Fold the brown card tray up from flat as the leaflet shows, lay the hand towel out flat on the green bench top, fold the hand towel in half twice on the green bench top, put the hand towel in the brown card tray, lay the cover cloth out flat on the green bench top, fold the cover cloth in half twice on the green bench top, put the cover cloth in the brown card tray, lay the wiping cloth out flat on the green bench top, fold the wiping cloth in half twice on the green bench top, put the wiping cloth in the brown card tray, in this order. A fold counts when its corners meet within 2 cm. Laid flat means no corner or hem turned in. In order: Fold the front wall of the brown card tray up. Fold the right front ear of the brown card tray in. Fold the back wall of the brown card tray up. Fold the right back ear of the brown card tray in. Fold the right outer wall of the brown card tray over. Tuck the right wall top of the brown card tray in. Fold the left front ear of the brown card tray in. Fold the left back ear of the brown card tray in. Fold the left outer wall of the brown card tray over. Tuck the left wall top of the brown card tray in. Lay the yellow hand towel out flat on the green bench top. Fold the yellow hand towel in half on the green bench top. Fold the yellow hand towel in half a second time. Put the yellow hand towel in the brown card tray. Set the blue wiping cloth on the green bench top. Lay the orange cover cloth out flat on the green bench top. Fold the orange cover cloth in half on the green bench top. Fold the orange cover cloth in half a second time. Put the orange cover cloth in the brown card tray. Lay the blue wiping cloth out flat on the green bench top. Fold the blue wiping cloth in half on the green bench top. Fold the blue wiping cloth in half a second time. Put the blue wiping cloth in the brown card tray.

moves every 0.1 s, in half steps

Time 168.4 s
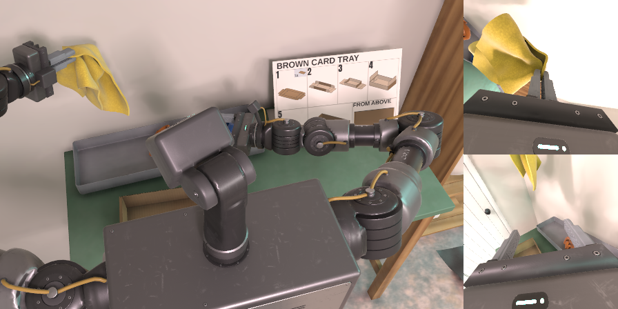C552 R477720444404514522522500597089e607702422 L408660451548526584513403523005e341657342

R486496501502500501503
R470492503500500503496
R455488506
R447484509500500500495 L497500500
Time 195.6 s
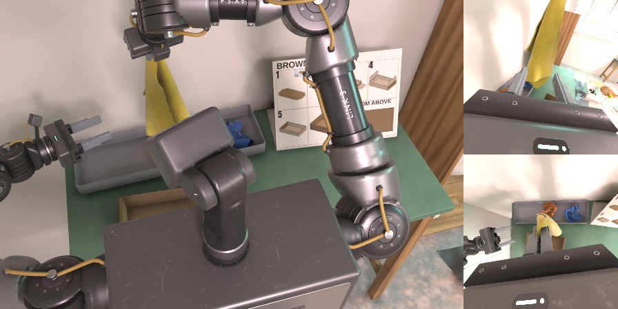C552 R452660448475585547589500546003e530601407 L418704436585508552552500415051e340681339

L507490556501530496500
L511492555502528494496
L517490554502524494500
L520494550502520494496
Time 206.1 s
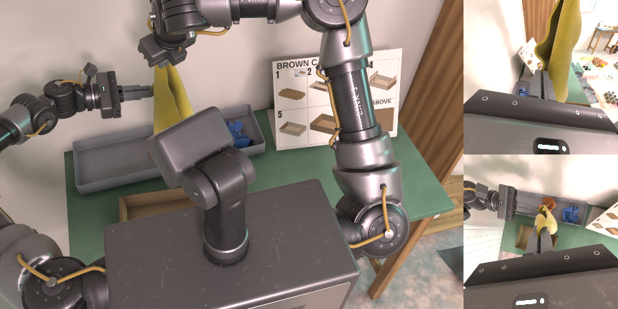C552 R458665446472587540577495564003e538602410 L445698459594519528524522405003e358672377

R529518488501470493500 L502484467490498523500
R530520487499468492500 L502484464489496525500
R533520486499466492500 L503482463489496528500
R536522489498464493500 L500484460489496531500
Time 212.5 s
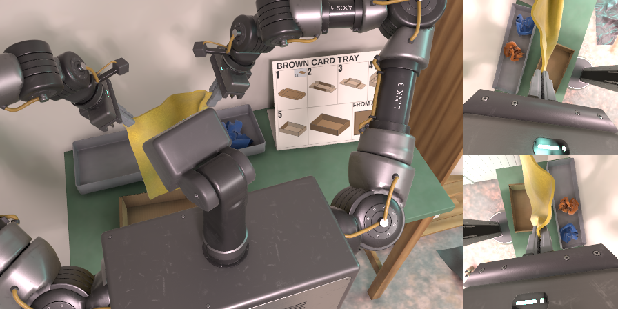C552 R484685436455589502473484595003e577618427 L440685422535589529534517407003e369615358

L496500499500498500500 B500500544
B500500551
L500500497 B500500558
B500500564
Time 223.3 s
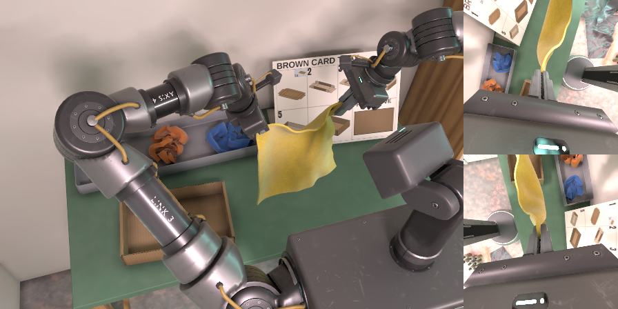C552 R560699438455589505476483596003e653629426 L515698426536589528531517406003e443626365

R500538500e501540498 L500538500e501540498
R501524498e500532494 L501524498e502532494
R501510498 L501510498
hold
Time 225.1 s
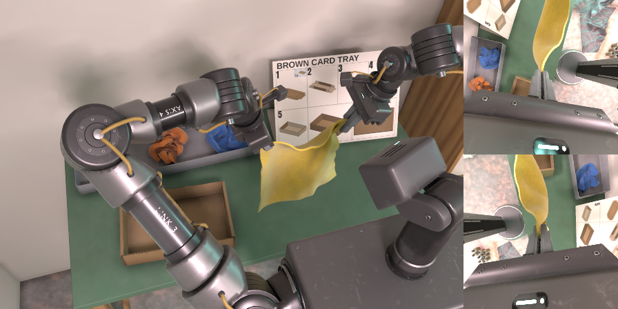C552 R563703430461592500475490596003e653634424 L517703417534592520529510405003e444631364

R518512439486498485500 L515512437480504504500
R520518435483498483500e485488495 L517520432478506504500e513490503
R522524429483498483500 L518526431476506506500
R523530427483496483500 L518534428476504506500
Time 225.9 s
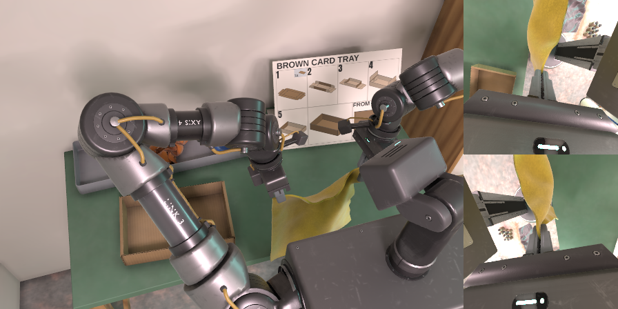C552 R572719401485596478473517595003e645635427 L524720389526596489524483404003e449632371

R513598466492498488500 L508596467487502502500
R510602482497498492500 L503598481492502503500
R505598494 L501596493496502505500
R500588503500500497500e460558531 L499588502e519556551
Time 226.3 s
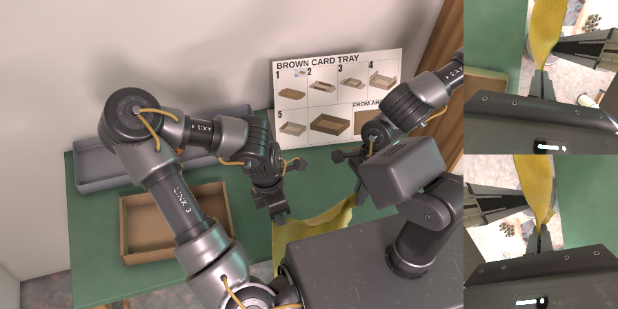C552 R573739398490597476473521594003e635645435 L525739385524596484523479405003e453643383

R498578506500500497500 L499580504500500503500
R498570506 L498570506
R498564506501500498500 L498566506
R498556509 L498558506
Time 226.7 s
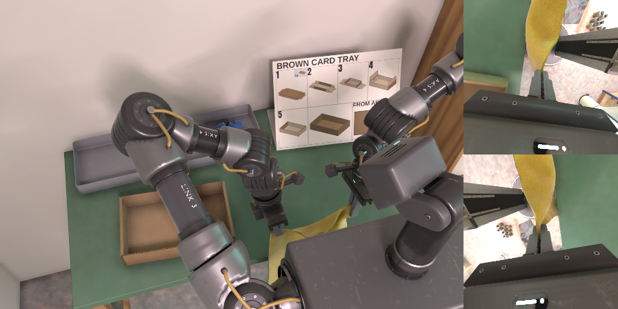C552 R573753399492597476473521594003e629657440 L525754386523596484523479405003e455654391

R498550509 L499552507499500502500
R499544507 L499544507
R499538507 L499538507
R499524504 L499522504
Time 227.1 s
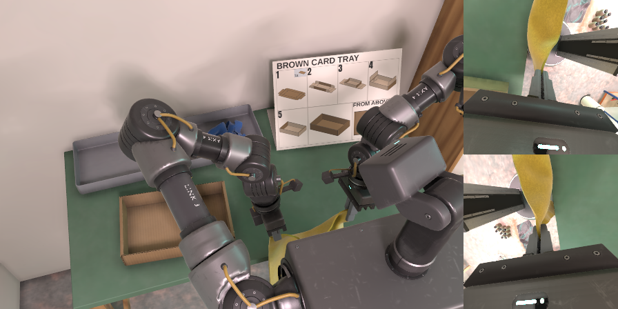C552 R572762401492597476473521594003e626665443 L524763388522596484523479405003e456663395

hold
L498500499
hold
hold
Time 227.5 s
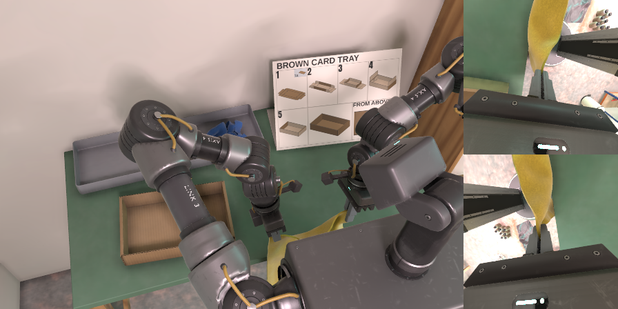C552 R572762401492597477473521594003e626666443 L524763388522596484523479405003e456664395

L500500500500500500500
hold
hold
hold
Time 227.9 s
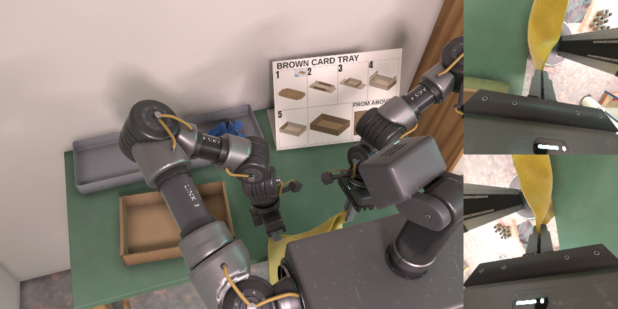C552 R572762401492597476474521594003e626666443 L524763388522596484524479405003e456664395

L501498498
hold
hold
hold
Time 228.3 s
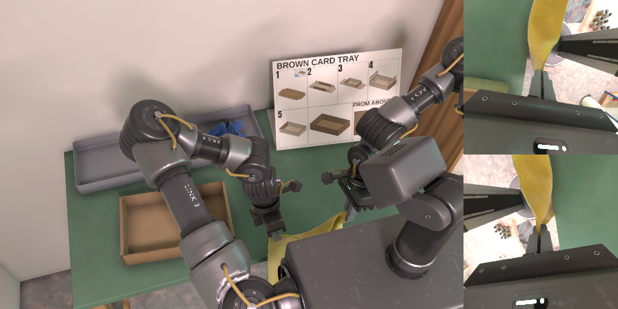C552 R572762401492597476474521594003e626666443 L524763388522596484524479405003e456664396

R500500500
hold
hold
hold
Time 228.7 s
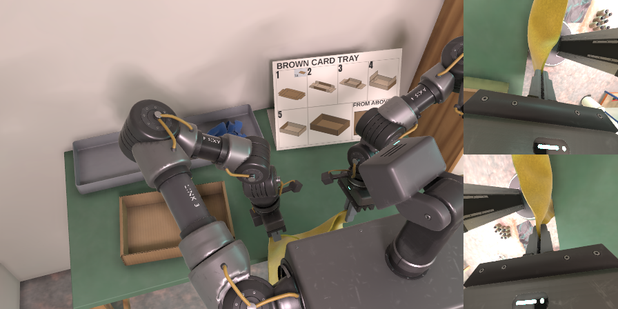C552 R572762401492597476474521594003e626666443 L524763388522596484524479405003e456664396

hold
hold
hold
hold
R499510504 L498510506
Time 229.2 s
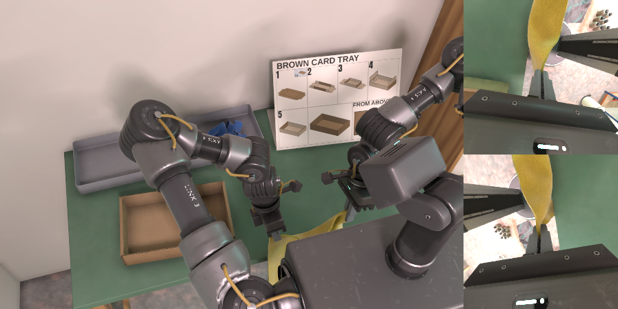C552 R572762401492597476473521594003e626666443 L524763388522596484523479405003e456664396

R498522511e495514503 L496522510e502512504
R496530517 L494530516
R496530520 L494530519
R494532522 L493532520
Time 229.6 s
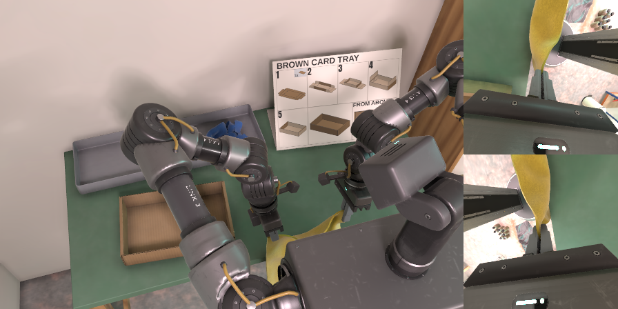C552 R571768405492597476473521594003e626670444 L523769391522596484523479405003e456668397

R495534524 L492534525
R493536529 L491538529
R491536535 L488536535
R489536540 L489536540
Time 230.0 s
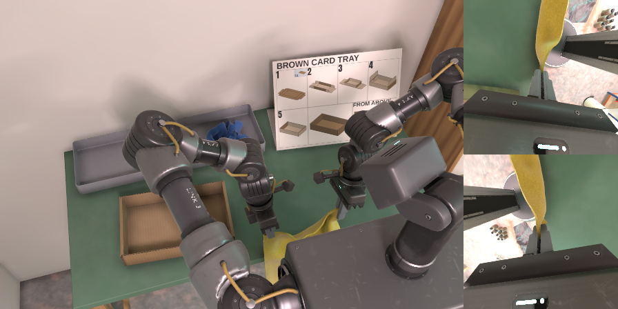C552 R570776411492597476473521594003e625676445 L521776398522596484523479405003e456674398

R489534546 L488536548
R488534553 L485534553
R486532562 L482532564
R482530569e482512500 L480530572
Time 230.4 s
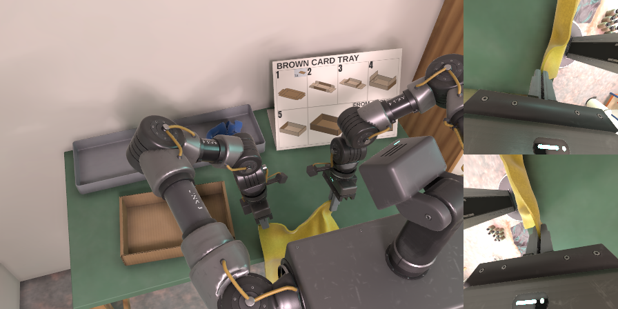C552 R568782421492597476473521594003e624681445 L518782408522596484523479405003e457679399

R480528575 L478528577
R479524579 L477526578
R479522579 L477524578
R479518579503500500500 L480520581503500500500
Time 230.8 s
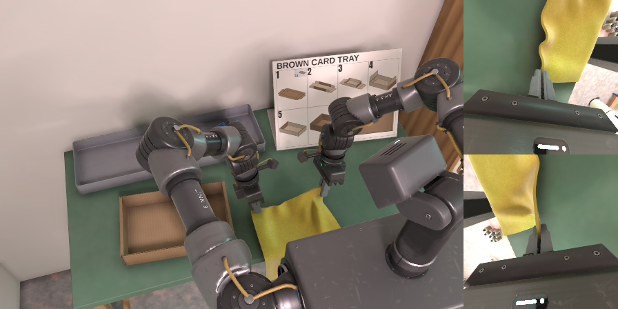C552 R563787436492597476473521594003e619683445 L514788423522596484523479405003e461683402

R480516578504500501500 L481516576504498501500e524524513
R481514576506500502500 L483514575506498502500
R483514575506500502500 L481512574506500502500
R482514569507500501500 L482510569506500502500
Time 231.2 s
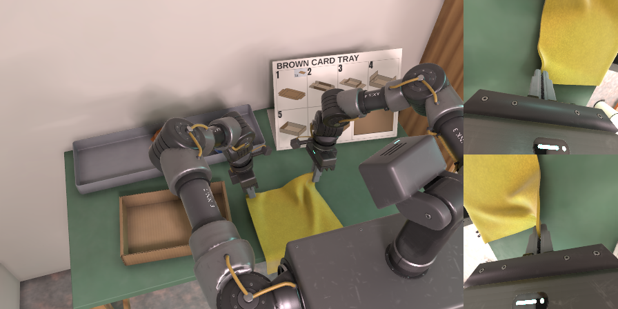C552 R559791454491597479473518595003e613686444 L509791440521597487524482405003e467687404

R483512568507500501500 L482510566509500502500
R483508562507500501500e471526493 L484510561509500502500e528522511
R485506556507502501500 L485508553507500501500
R488506548506502502500 L486504549506498502500
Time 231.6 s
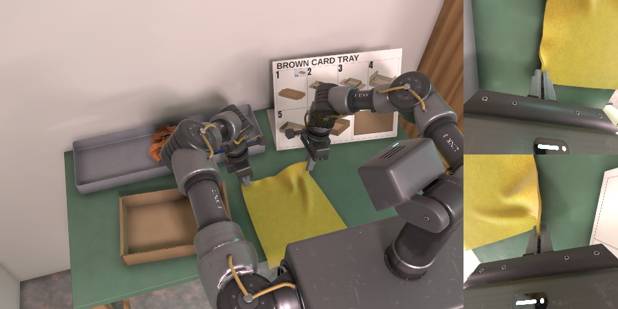C552 R556792466490598484474513596003e606691443 L506793452520598492525487404003e473691407

R488502545506500502500 L488500545506498502500
R490504539507500501500 L488502538506500502500
R488502535507500501500 L490502533507500501500
R491502532506502502500e481518494 L489502531
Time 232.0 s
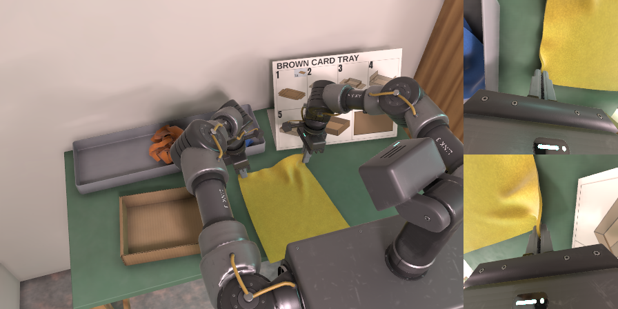C552 R554793474489599487473509596003e600693441 L504793460519598496525491404003e478693408

R491500529504500501500 L492502527504498501500e519516503
R496500517 L497500519
R498502506503500500500
L500498500502500501500
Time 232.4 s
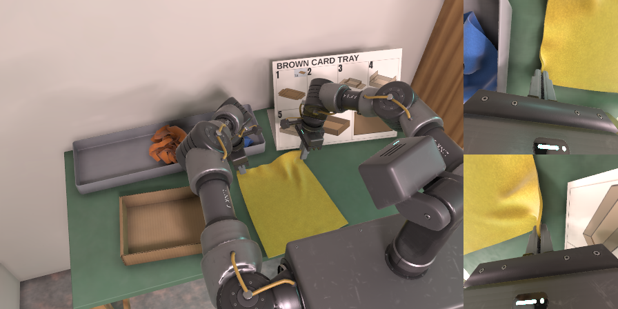C552 R553793477489599489473508596003e597696440 L503794463519598497526492404003e481695409

hold
R500498500
hold
hold
hold
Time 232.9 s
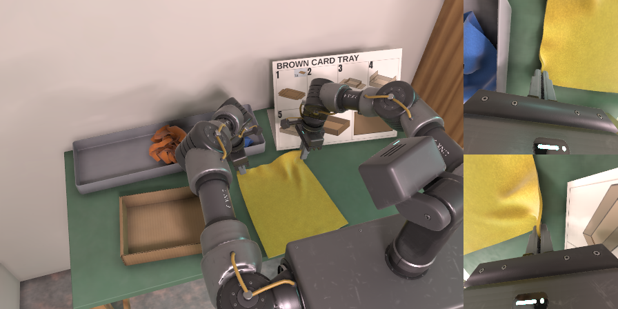C552 R553793477489599489474507596003e598696440 L503794463518598497526493404003e480695409

R500502500503500500500 L496500502
R502502501 L492502506502500501500
R500504503503500500500 L486502509e504512501
R502504504503500500500 L485504511503500503500
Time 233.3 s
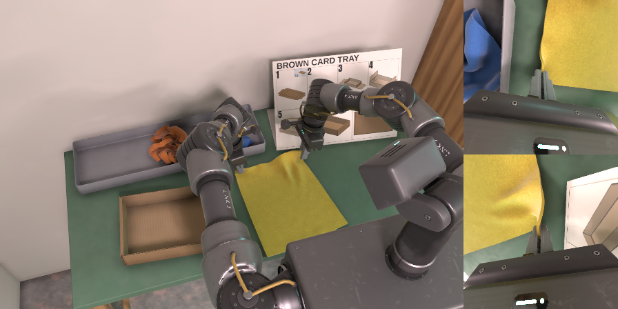C552 R553794477489599491473506596003e598696440 L501794464518598498526493404003e481696409

R500504503504500498500 L481504513503500503500
R502502504 L478504513503500505500
R502502501503500497500 L478502513
R503504503 L482502511503500503500
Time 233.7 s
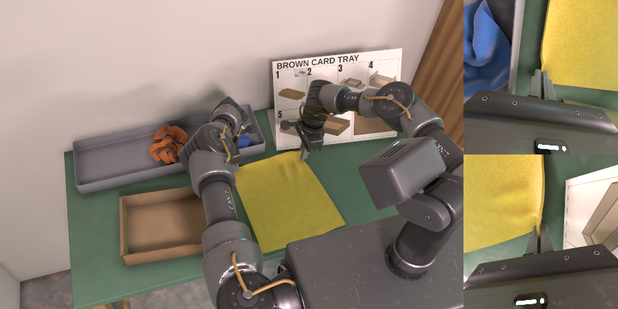C552 R553794478491599492474505596003e598696440 L497795467515599499526495404003e483698409

R500504503504500498500 L484504510503500503500
R500504503 L488504508e511516502
R500502503
hold
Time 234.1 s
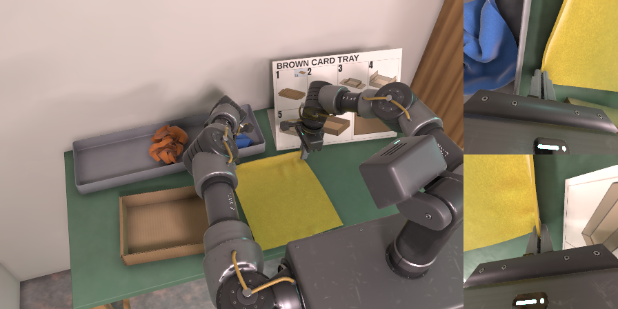C552 R553795478491599494474504596003e597696440 L495795468515599500526496403003e484700409

L500502500
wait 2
R500500500500500500515 L500502500499500502516
hold
L500502500
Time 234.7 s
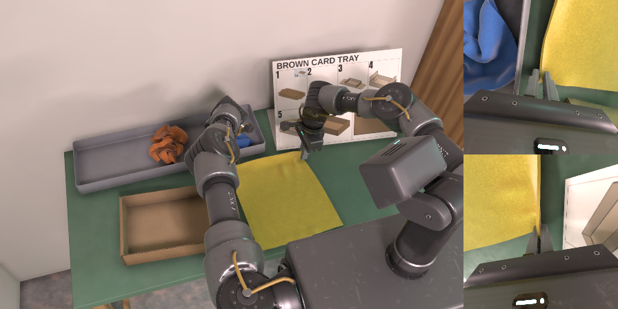C552 R553795478491599493474504596005e597696440 L496795468514599500526496403018e485701409

hold
hold
hold
hold
R500500503 L499500502
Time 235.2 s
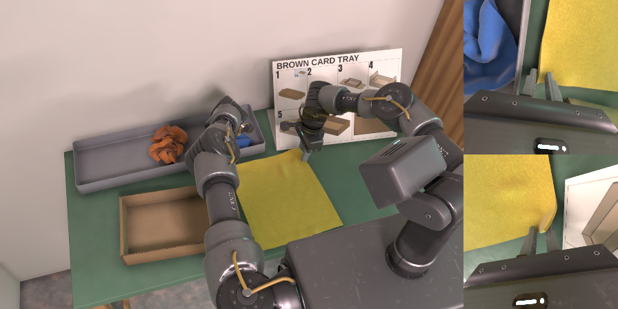C552 R553795478491599494474504596018e597696440 L495795468514599500526496403019e485700409

R500494503500500500503 L499494504503500500504
R500486503503500500500 L499486504
R499472502504500501506 L499470502504500501507
R499460502504500501500 L501452496504500501500
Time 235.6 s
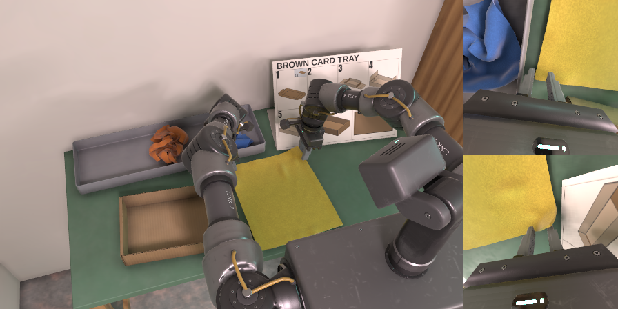C552 R553792479491599495474502596025e598694440 L495793469514599501526498403026e483698409

R501452496504500501503 L503440487504500501504
R503446487 L507438477
R510448479502500501504 L512446465500500500504
R512452474500500500500 L515454455
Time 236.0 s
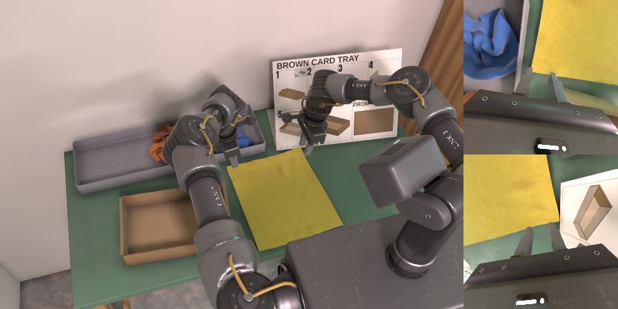C552 R554782477490599497474500596032e604685442 L496781465513599504526500403034e473687407

R518460468 L518464449
R517466465 L518472449
R517474465500500500504e540482506 L515480452
R516482466 L513488458
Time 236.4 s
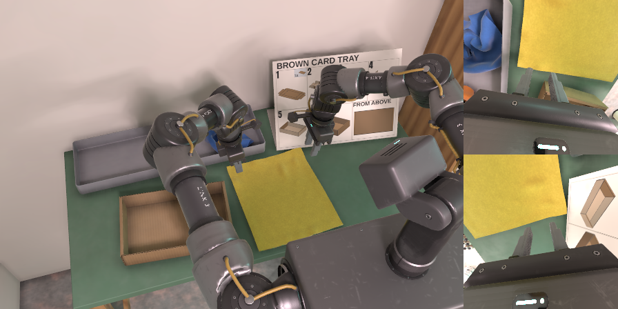C552 R557775470490599498474500596036e613679444 L500775455513599504526500403034e463681403

R514488475 L509492471500500500505
hold
R501500496
L500502500498500499500
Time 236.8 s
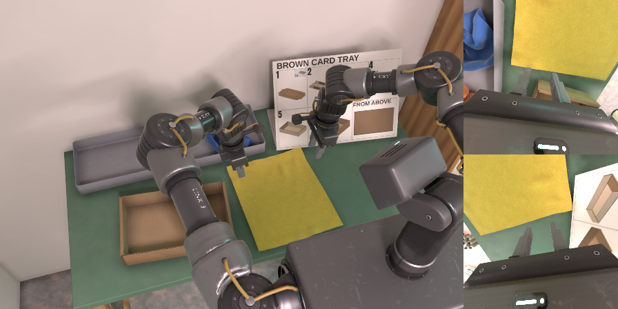C552 R559774467490599498474499596036e616677444 L501774451513599504526500403039e461680401

hold
hold
L500498500500500500503
hold
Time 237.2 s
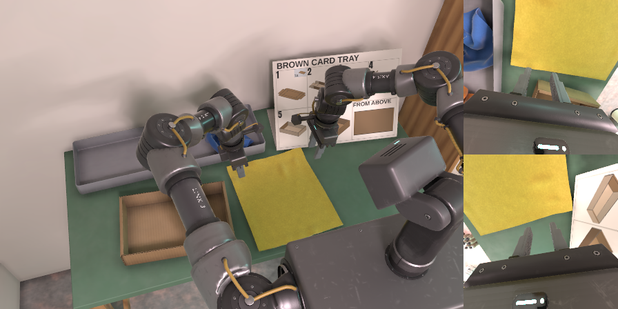C552 R559774467490599498474500596036e616677444 L501774451513599503526500403039e461680401

hold
L500500500500500500495
hold
R504498490 L505500488
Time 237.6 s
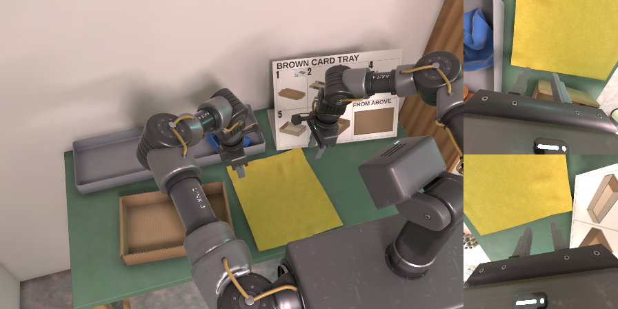C552 R559774467490599498474500596036e616678444 L501774451513599503526500403042e461680401

R509498471 L509502471
R516500451500498500500 L515502449500498500500
R521502436 L521500433
R524504423500498497503 L526500419499496502500
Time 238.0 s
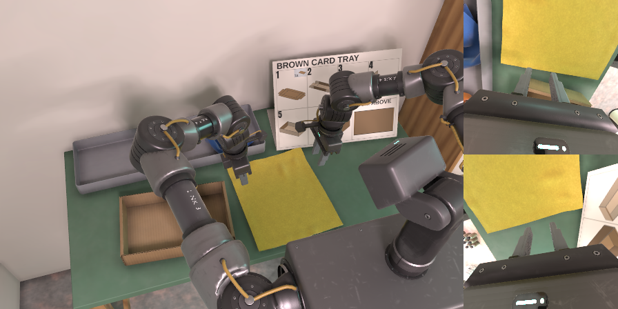C552 R561774460490600498473500596036e621677445 L503775444513599504527500404036e456680399

R526504412500496497500 L529502406
R529504403500496497500 L531504397497498503503
R531504397501496496496 L531506392498498506500e493498496
R533514398502498494500 L531514394499498507500
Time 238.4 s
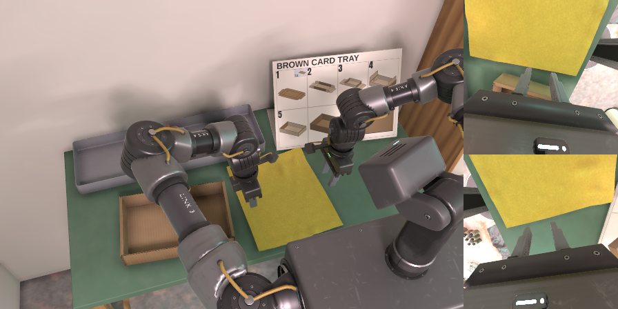C552 R567775440493600498471499596039e626676445 L509775423511599503529500404039e453680397

R529528406505498494500 L529528403501498508495
R524544420505498494500 L525544416501498511500
R520550435507498495500e459532499 L521550431502498513500
R516548448507500495500 L518548446504498511500e552534529
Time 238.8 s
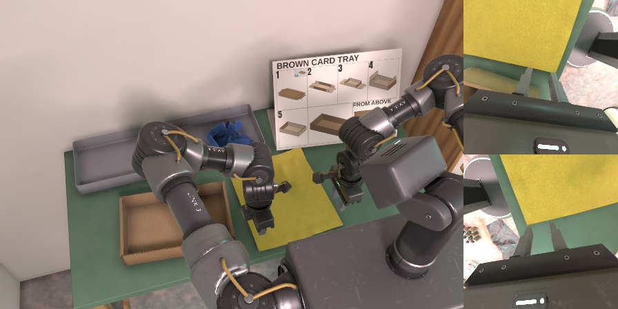C552 R573782423496600503470496595034e621682445 L515783405503600505530504405034e459686401

R510540458508500497500 L514544456502498510500
R505526470505500497500 L509530471502500507500
R502514486
hold
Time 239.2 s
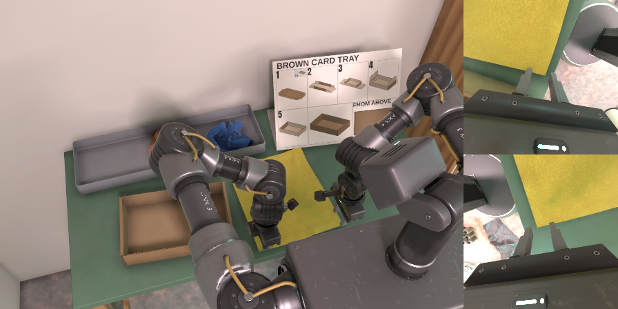C552 R574788417498600507469493595034e615686444 L517789399498600506530507405034e466691404

L500500500
hold
hold
R500504500 L500506500
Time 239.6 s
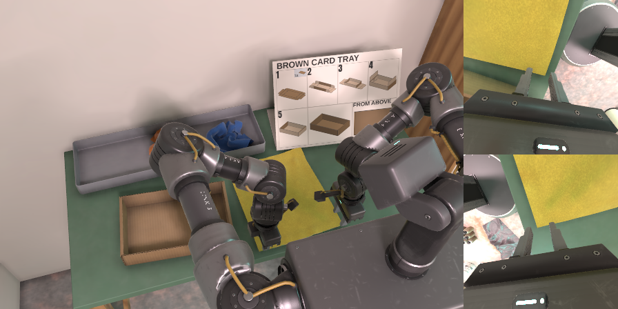C552 R574788417498600506469493595034e615686445 L517789399498600506530507405034e466691404

R499512502 L499512502500500500504
R500522503 L497520500500502500500
R499528504500500500504 L498526499
R500530503 L498530496500504500500
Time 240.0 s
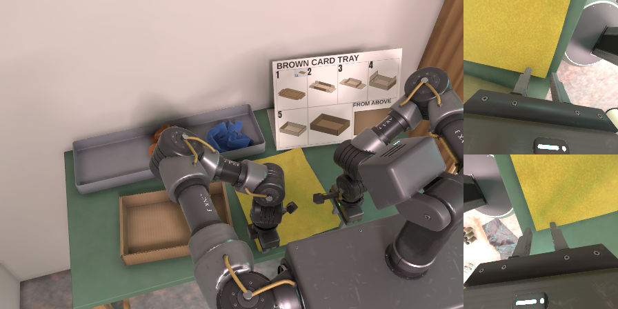C552 R574793417499600506469494595038e615690445 L516794399498600506530506405038e466694404

R500528503 L498528499
R500524503 L498522499
R500518503 L500516500502502501500
R500510503 L500510500502502501503
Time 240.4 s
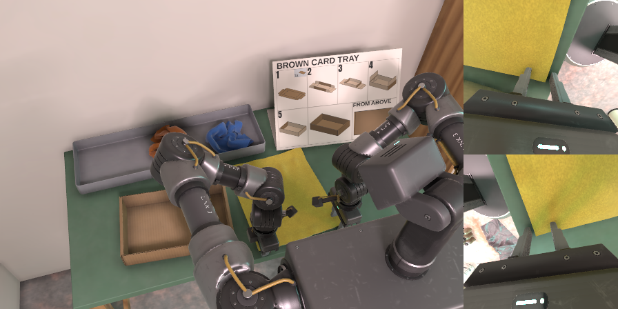C552 R574797418499600507469493595038e615694444 L516797399498600507528507404038e466698403

hold
R500504500500500500503
R500504500500498500503 L500508497497500500495
R500504500500498500503
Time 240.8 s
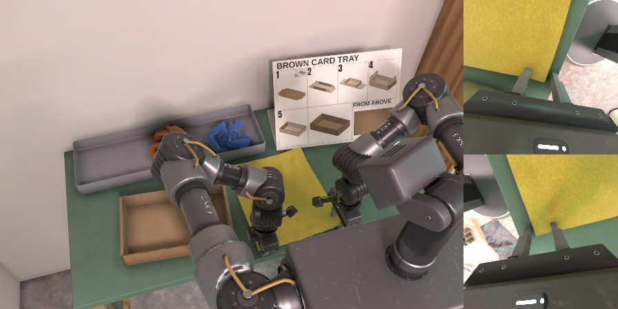C552 R574797418498600507469493595041e615694444 L516797399498600506528507404040e466698403

R500504500500500500497
hold
hold
R500504500498500499500
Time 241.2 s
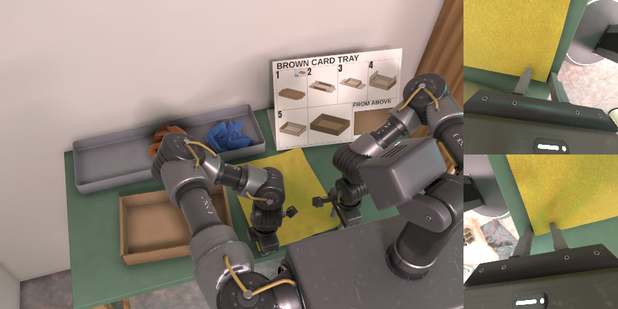C552 R574797418498600507469493595035e615694444 L516797399498600507528507404036e466698403

hold
hold
R500504500500500500495 L500508500500500500495
hold
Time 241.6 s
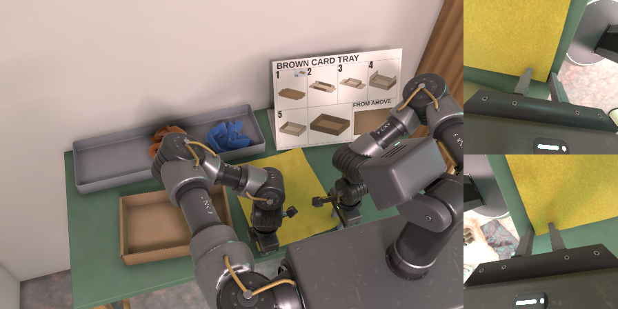C552 R574797418498600507469492595031e615694444 L516797398498600507527507404033e466698403

hold
hold
R501504498498500499495 L499508502500500500495
hold
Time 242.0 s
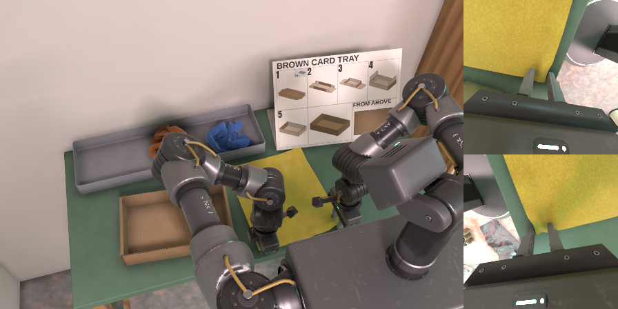C552 R574797418498600507469492595026e615694444 L516797399498600507527508404026e466698403

L498506499
hold
R500504500497500500494 L498508499497500500495
hold
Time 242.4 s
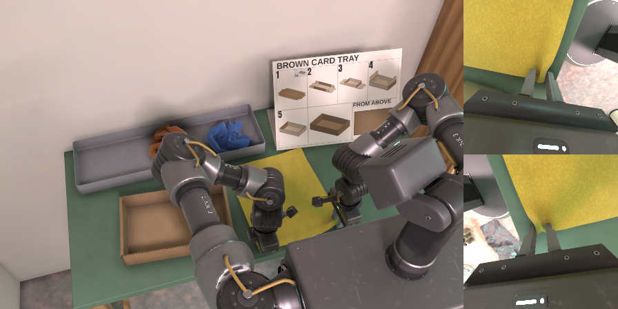C552 R574797418498600507469493595020e615694444 L516797399498600507527508404021e466698403

R501506498
hold
R501506498498500499495 L500508497498500499494
hold
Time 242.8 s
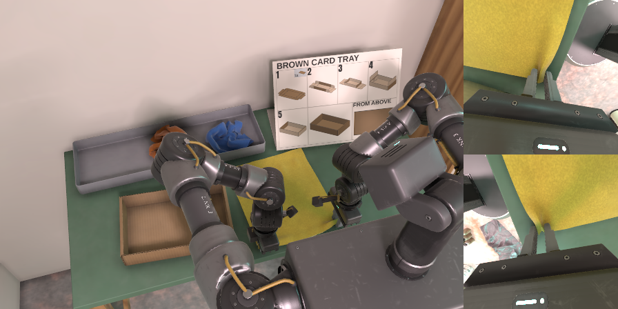C552 R574797418498600507469493595016e616694444 L516797399498600508527508404016e466698403

hold
hold
R501506498498500499495 L500508497497500500495
hold
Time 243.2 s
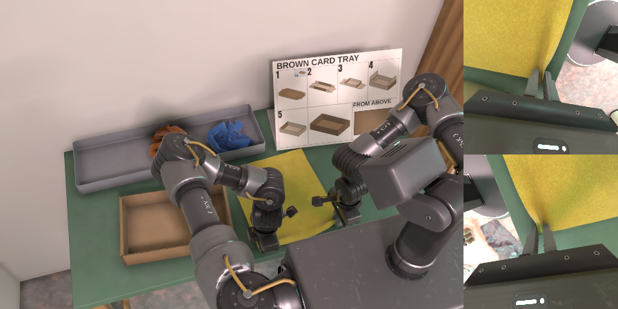C552 R574797418498600507469493595011e615694444 L516797399498600508527508404012e466698403

hold
hold
R503506497498500499496 L498508496497500500496
hold
R503506497
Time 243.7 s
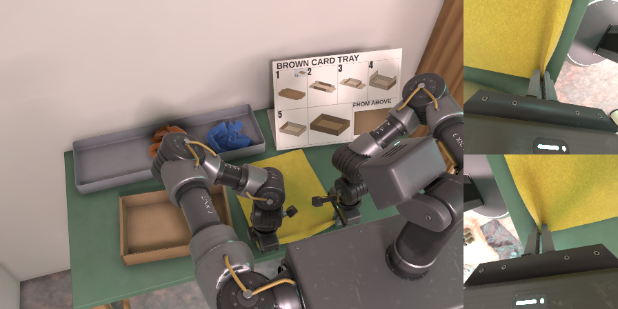C552 R574797418498600507469493595006e615694444 L516797399498600508527508404006e466698403

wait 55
R502494501497500500500 L498496499496498499500
R500484503 L497484503
R498472509496500499500 L495474509496498499500
R497466513 L495466512496498499500
